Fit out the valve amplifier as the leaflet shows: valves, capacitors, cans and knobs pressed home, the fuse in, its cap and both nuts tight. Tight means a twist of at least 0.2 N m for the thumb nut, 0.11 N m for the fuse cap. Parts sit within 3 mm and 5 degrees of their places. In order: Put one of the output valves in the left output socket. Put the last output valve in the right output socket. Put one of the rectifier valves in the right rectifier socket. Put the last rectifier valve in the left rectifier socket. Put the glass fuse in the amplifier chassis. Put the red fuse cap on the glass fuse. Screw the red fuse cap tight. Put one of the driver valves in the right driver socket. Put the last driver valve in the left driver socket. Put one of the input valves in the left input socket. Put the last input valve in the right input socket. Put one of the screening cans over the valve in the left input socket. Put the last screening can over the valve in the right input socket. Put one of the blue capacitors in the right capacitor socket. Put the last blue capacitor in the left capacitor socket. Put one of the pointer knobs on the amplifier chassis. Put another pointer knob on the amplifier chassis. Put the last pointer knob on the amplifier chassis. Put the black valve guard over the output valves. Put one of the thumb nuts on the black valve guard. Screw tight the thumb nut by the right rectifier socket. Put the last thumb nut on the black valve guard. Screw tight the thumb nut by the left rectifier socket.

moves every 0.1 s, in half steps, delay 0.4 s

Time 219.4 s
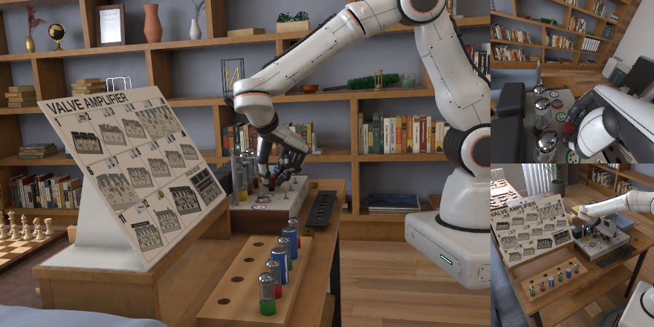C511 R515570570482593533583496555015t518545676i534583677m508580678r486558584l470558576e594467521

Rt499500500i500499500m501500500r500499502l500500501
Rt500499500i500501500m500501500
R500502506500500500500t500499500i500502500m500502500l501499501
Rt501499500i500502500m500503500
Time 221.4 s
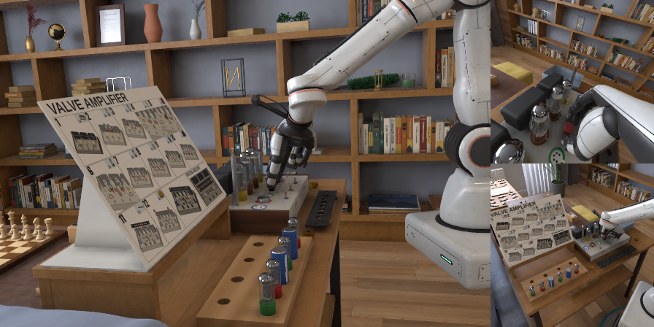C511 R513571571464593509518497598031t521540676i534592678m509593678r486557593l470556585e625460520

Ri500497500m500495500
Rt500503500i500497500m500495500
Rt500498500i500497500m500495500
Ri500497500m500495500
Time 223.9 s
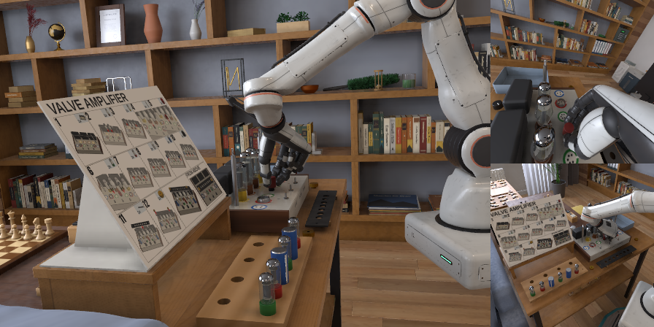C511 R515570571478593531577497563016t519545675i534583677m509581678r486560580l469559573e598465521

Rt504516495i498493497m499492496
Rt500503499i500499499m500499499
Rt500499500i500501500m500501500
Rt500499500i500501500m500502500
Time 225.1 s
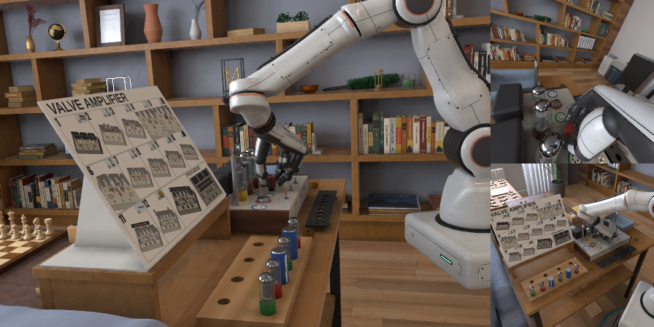C511 R515570571482593533584497553026t519541676i534588677m509587677r486560580l469558573e593467522

R507496504499414501500r500500503l501500502
R509496502500408503500r500500503l501500502
R507496504501412501500l501500503
R505496507500416500500
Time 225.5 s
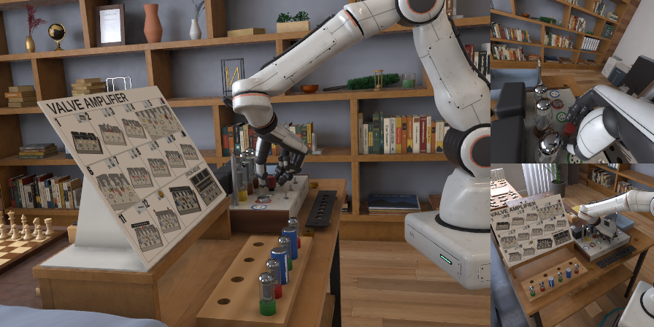C511 R514571571479593531578497562032t521540677i534592678m509593678r486557590l469556580e595466521

R505496507500420500500
R503496506500430503500
R503496503500460503500
R501496501501488501500t500503500i500496500m500496500
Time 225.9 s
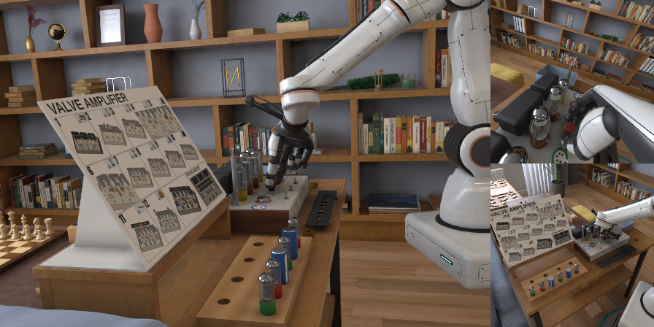C511 R513571571465593513529497596031t521540677i534592678m509593678r486557594l470556583e619460520

Rt500505500i500495500m500494500
Ri500495500m500494500
Rt500504500i500495500m500494500
Rt500504500i500494500m500494500
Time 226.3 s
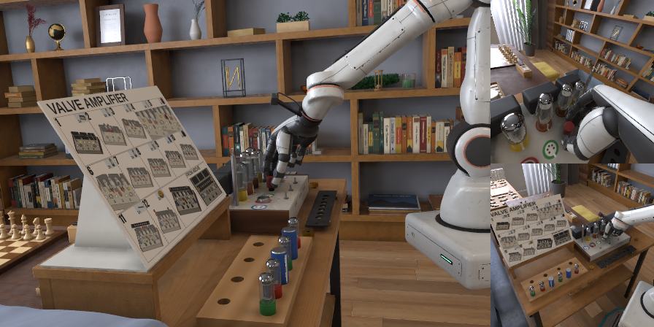C511 R512570570463593495480498598031t521540677i534592678m509593678r486557594l470556584e633460518

Rt500499500i500499500m500494500
Rt500507498i499496498m500497498r500500499
Rt501519494i498491496m499492495r500500496l500500497
Rt503529490i497486495m499488493l501500496
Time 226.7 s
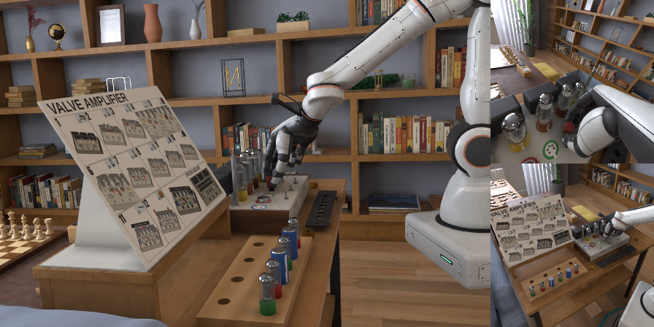C511 R512570570463593495480497598020t522545677i534587678m509586678r486557594l470556584e633460518

Rt503529489i497486495m499487493r500500496l501501496
R503498500500506500500t503529490i497486495m499486494r500500496l501501496
R503498497500530500500r500500496
R501500496500552500500i498485495r500501496l500501497
R501500496500560500500r500501496l500501497
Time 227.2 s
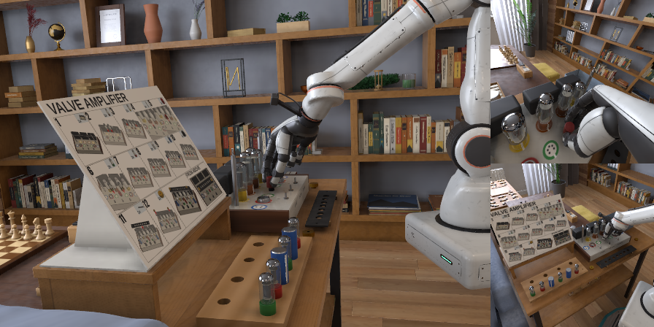C511 R512570570463593495480497598017t521546676i534585678m509584678r486557592l470556582e633460518

R501500496500562500500
R498500496499564499500m500487494r499501496l500501497
R500500497497562500500
R500498497497562500500
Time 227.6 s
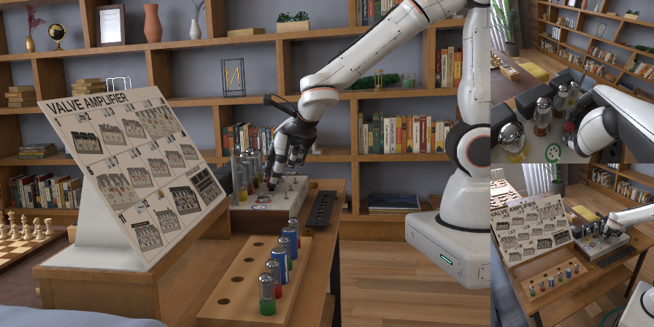C511 R513570570462593504502497600015t521547676i534584678m508583678r486557586l470557577e628459519

R499498499499562499500i496486495r500502498l500501499
R499498499499562499500
R499498499500556500500
R501500501500534500500
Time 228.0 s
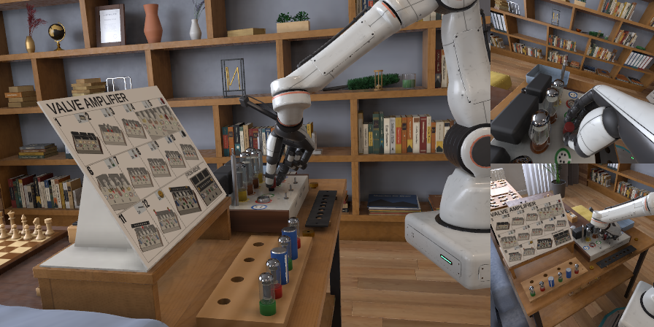C511 R514570571468592521548497588015t520547676i535584678m508583678r486558581l469559574e612461520

hold
Rt507528490r499502499
hold
Rt506520494i498490497m500491496r500501500
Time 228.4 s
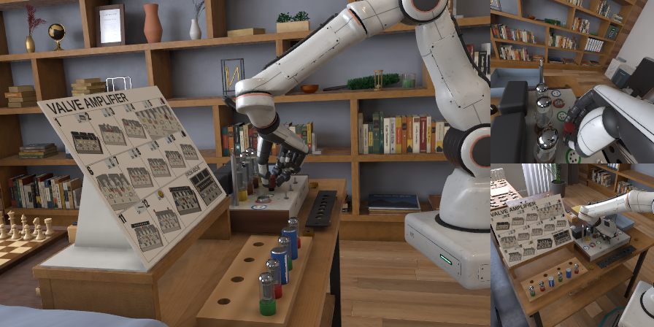C511 R514570570479593532579497561015t519547676i534584678m508583678r486560580l469560573e595466521

Rt501506499i499497499m500497499r500499500
Rt500499500i500501500m500501500
Rt500499500i500502500m500502500r500499500
Rt500499500i500502500m500503500
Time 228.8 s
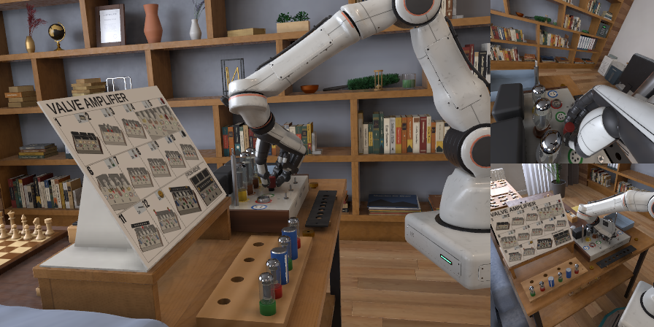C511 R514570570482593533584497553015t519547676i534583678m508583678r485561579l469560572e593467521

R501500501t500499500i500502500m500503500
Rt501495500i500506500m500508500r500499502l500499502
Rt502495500i500506500r500499505l501497504
Rt503496500r500499505l501497508
Rt502500500m501501500r500498509l501499505
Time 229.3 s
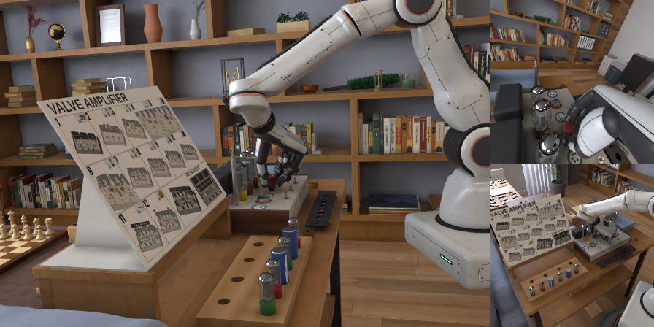C511 R515570571482593533585497553020t518544677i534585678m508584678r486560580l469560573e593467521

R503498500499490501500l500500503
R504498504499454501500t500502500r500499506l500500502
R507496507500418500500l500500502
R510494507500406500500r500500502l501500502
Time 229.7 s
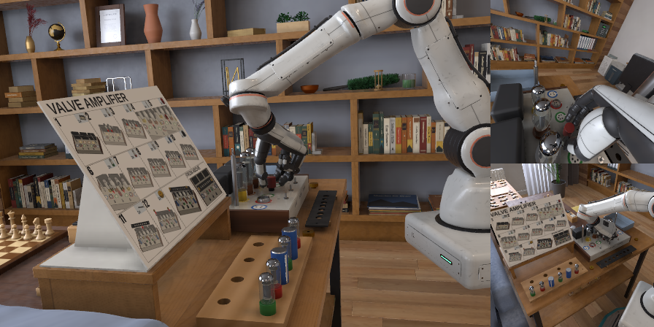C511 R515570571483593533585497553032t520539677i534592678m508593678r486559584l469557577e593467522

R507496507500410500500l501500502
R505498507501416501500r500500501
R503496506500420503500l500499502
R504496504499424501500
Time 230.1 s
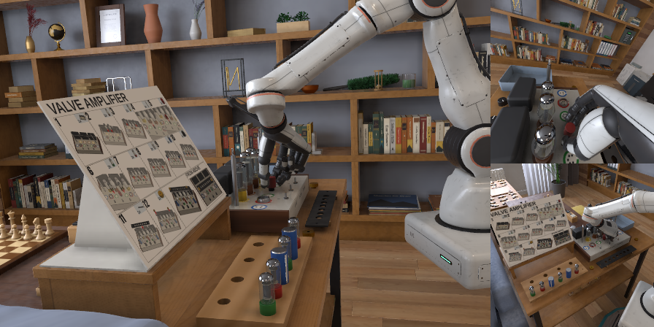C511 R514571571473593525562497578031t521540677i534592678m509593678r486557592l469556581e605463521

R504496504501452501500
Rt500502500i500497500m500498500
Rt500505500i500495500m500495500
Ri500495500m500495500
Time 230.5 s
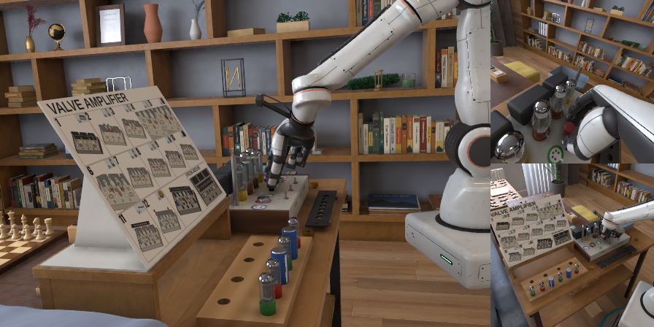C511 R512571571463593503502498600031t521541677i534592678m509593678r486557594l470556584e628460520

Rt500504500i500494500m500495500
Rt500504500i500494500m500495500
Rt500499500i499499500m500495500
R500500500500502500500m500495500
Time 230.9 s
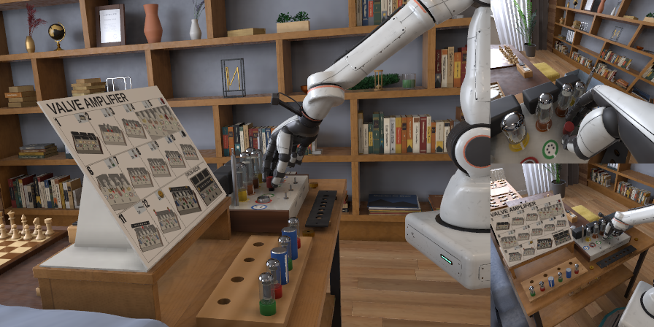C511 R512570570463593495480497598028t521542677i534591678m509591678r486557594l469555584e633460518

R500500497500524500500t501506499i499494499m500498499
R500500494500548500500t502518495i499489497m499494497r500501497l501501497
R498502493500560500500t503527491i498485495m499490494r500500496l501501496
R498502493500564500500t505531489i497483494m499488494r500500496
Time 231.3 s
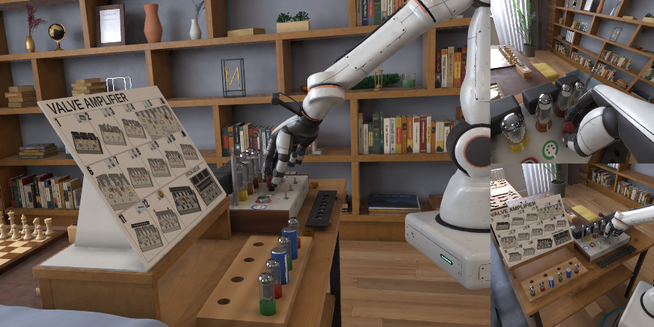C511 R512570570463593495481497598019t521545677i534586679m509584678r486557594l469555584e633460518

R500500494499564499500i496483494m499487494r500500496l501501496
R498500496499562499500t509528490r500500496
R498502496499562499500m499486493r500501496l501501497
R500502497499564499500t512528491r500501496l500501497
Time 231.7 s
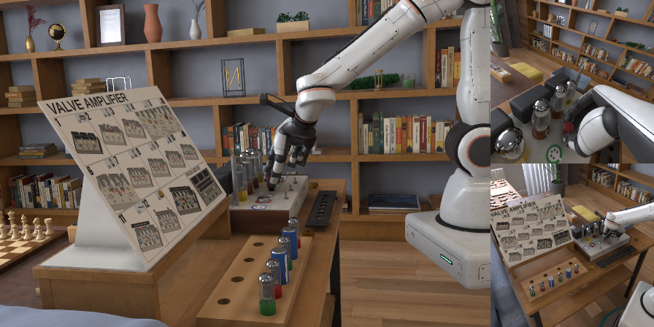C511 R513570571462593504505497600016t519547676i535585679m509583678r486557592l470556583e626460520

R499502499499564499500
R499502499499562499500t514528491r499501496l500501497
R501502499500542500500
Rt519526491i496484494m499484493r500501497l500501497
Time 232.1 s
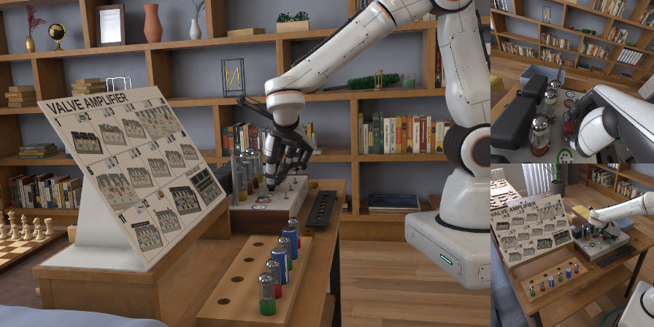C511 R514570571470592523555497583014t515549675i535584679m509584678r486557586l470557578e609462520

hold
Rt522526491i495484493r500502498l500500499
Rt515521494i496487495m500487494
R507502501500504500500t507508498i498495498m500495498r499500500
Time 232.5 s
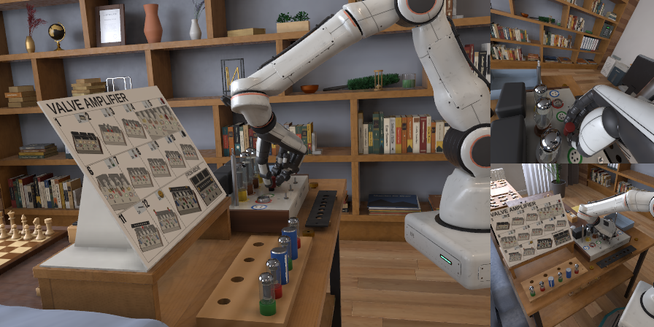C511 R514570570482593533583497555011t511551674i535583679m509585678r486558582l470559574e594467521

Rt500499500i501500500m500501500r500499501
Rt500499500i500501500
Rt500499500i500501500m500503500
Rt501499500i499502500m500503500
Rt502496500i499506499m500505500r500499502l501500501
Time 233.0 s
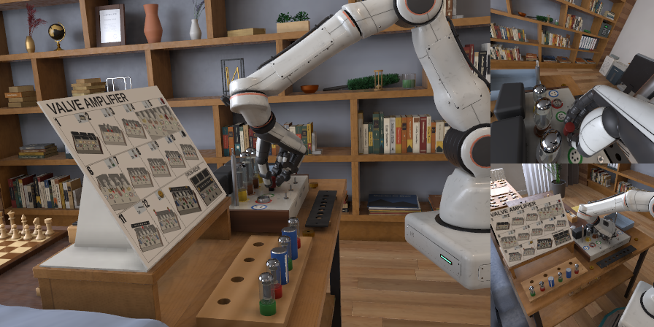C511 R514570570482593533584497555012t511551674i535583679m509584678r486560580l469559572e594467521

Rt507491501i499509499m500506500r500499506l501498505
Rt511490502i499506500r500499505l500498504
Rt508495501r500499509l501498507
Rt504500501l500500505
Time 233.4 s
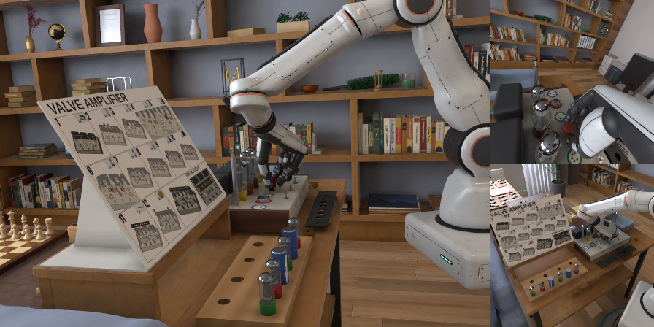C511 R515570570482593533584497554017t510548675i535585679m509587678r486559580l469559572e594467521

Rt501502500r500500506l500500504
Rl500500502
Rl500500502
Rl500499502
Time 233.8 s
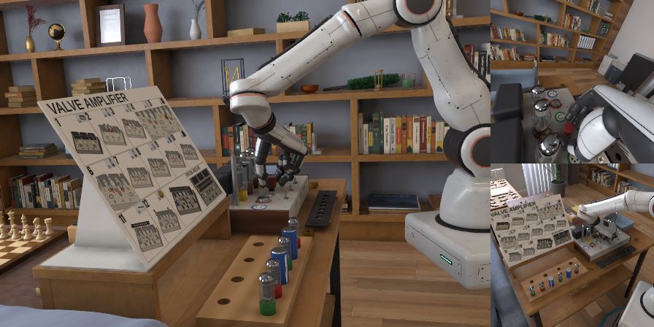C511 R515571570482593533585497553033t519538676i534593678m509593678r486558586l469557577e594467522

hold
Rl501499501
R501496501
R503480500500496500500
R506460500500492500500
R510434498500486500500
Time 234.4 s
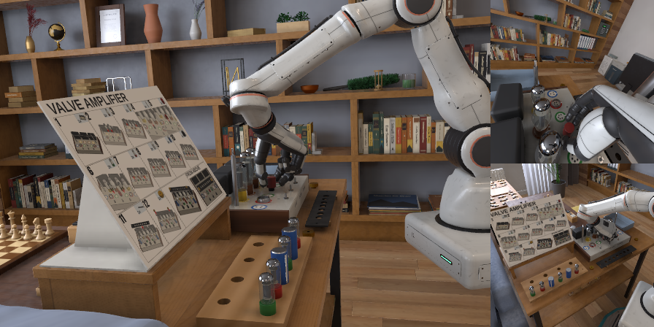C511 R515571570482593533585497553032t521540676i534593678m509593678r486557593l469556584e594467521

R514414494499480499500
R519420474497474497500
R522440455496470496500
R523458442495468493500
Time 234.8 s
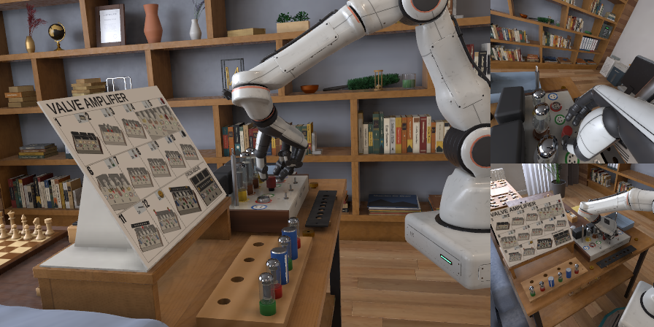C511 R515565570481593532582497557032t521540676i534593678m509593678r486557593l470556584e597466521

R524468435494468492500
R521474432492468490500
R516476428492468490500
R512482422495468490500
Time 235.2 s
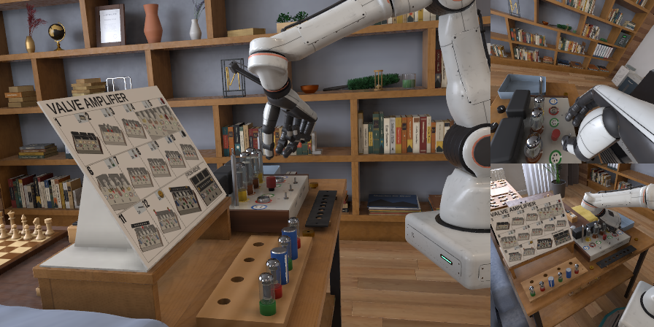C511 R518549563477594525568497573032t521540676i534593678m509593678r486557593l470556584e612461520

R505488418497466492500
R496496412495466493500
R491502408495468493500
R487506407495470493500
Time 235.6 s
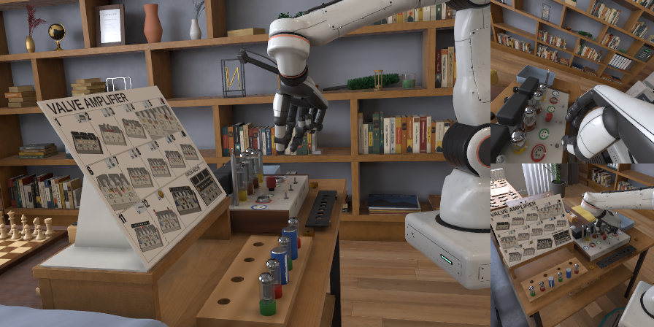C511 R522544547478596515547497588032t521540676i534593678m509593678r486557593l470556584e623460519

R484510404495470493500
R483510406495470493500
R483508406497468494500
R484506407497468494500
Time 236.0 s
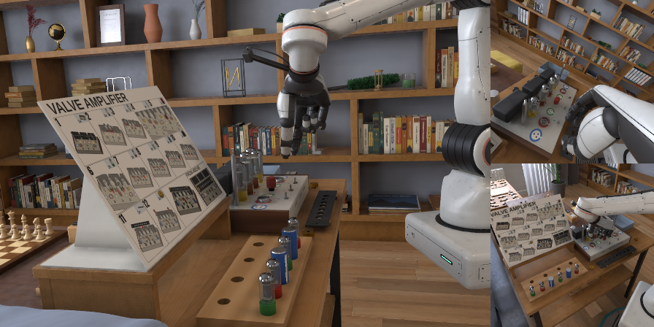C511 R520543526481598509524496597032t521540676i534593678m509593678r486557593l470556584e626460518

R483506409497470494500
R481508407497470494500
R481508407497470494500
R483508406498468496500
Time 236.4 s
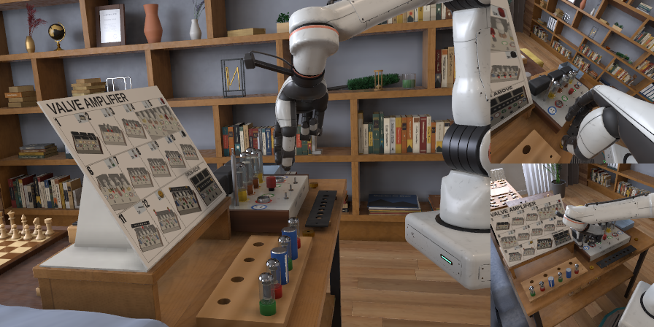C511 R517545505485599505500495600032t521540676i534593678m509593678r486557593l470556584e621460515

R483510406498468496500
R484510407498470496500
R484510407498470496500
R483512409498470496500
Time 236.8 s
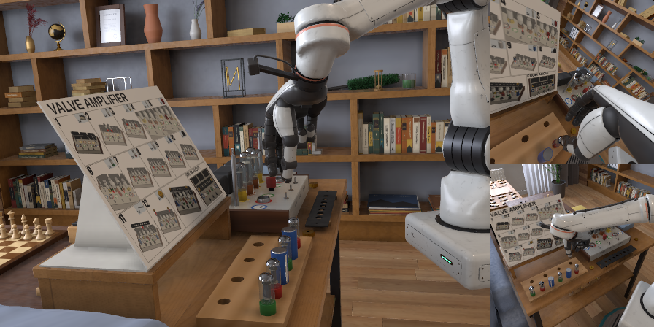C511 R513547483489599502477496597032t521540676i534593678m509593678r486557593l470556584e615461510

R480518409498470496500
R479524410499472499500
R477528412497472500500
R479534413497472500500
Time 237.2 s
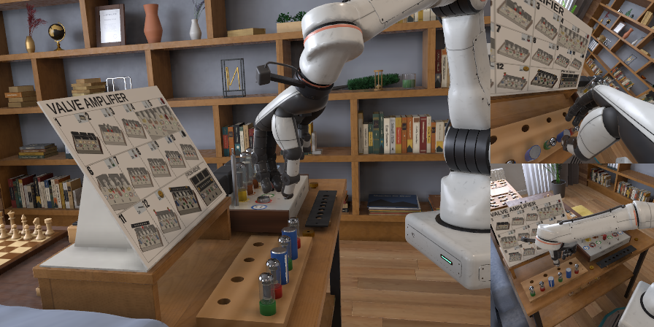C511 R509549464493600501458496591032t521540676i534593678m509593678r486557593l470556584e609464502

R479540416497474500500
R480540427496478502500
R482536440496480502500
R487528455497484503500
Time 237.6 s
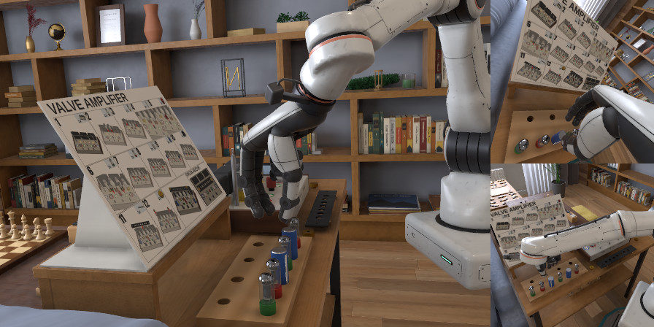C511 R504555441495600501437496577032t521540676i534593678m509593678r486557593l470556584e603468492

R490520466497490503500
R495508482
R498502496497498500500
hold
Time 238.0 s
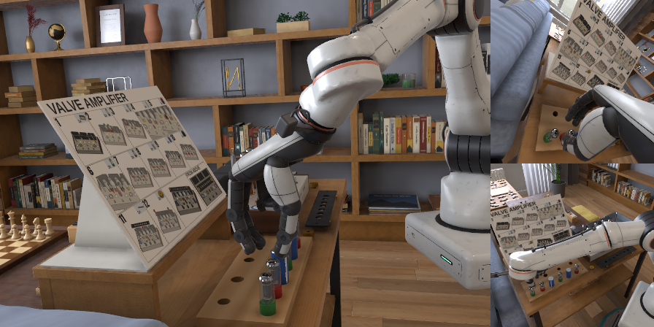C511 R501563426496600501426497567032t521540676i534593678m509593678r486557593l470556584e598473483

hold
hold
hold
hold
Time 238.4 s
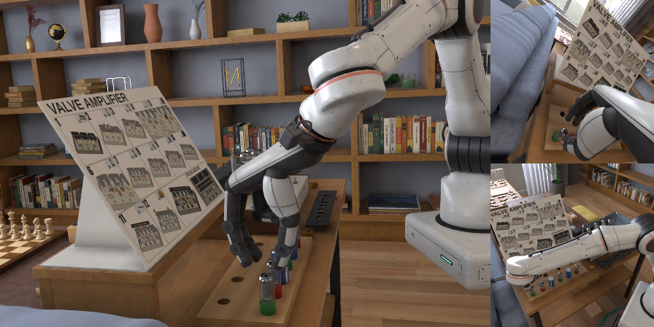C511 R499566421495600500422497563032t521540676i534593678m509593678r486557593l470556584e596475481

R502496504
hold
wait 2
R505500510
R507500520
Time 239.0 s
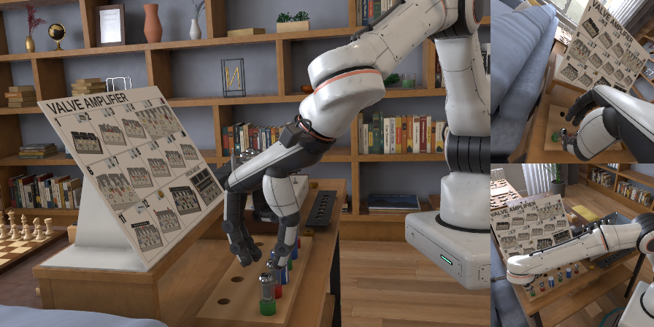C511 R499566422495600499422497563032t521540676i534593678m509593678r486557593l470556584e596475481

R508498529
R510498536
R512500541
R513500542
R512500541
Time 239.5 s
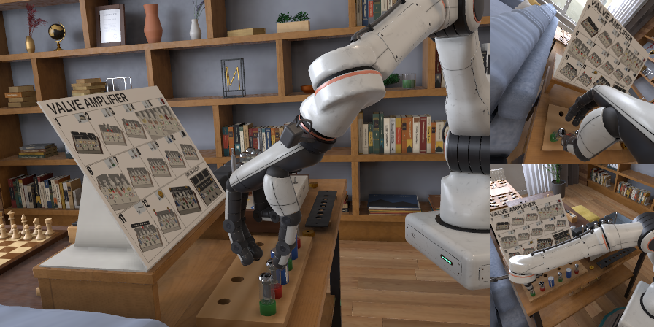C511 R500566424495600499422497563032t521540676i534593678m509593678r486557593l470556584e597474482

R512500541
R512500541
R512500541
R512500541
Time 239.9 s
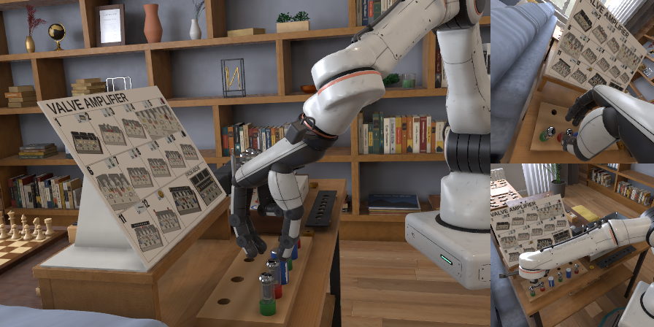C511 R502567432495600499422497563032t521540676i534593678m509593678r486557593l470556584e601470488

R512500541
R513500542
R512498541
R510498539
